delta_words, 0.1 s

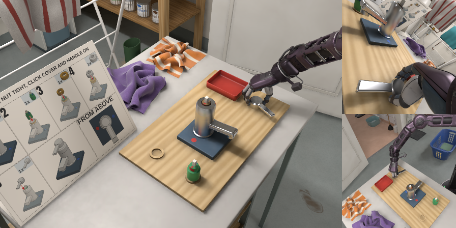R 287 794 852, 0 100 0, -99 0 15, 36, tips 13 15 104, 21 63 105, 5 64 105, -8 35 47, -18 35 43. Base. Camera 1683, 1 71 71, 100 -1 0

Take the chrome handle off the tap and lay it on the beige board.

R right 0 tipaway 0 close 14t501509498i499495499m500495499r500499500l500500500 B500500500
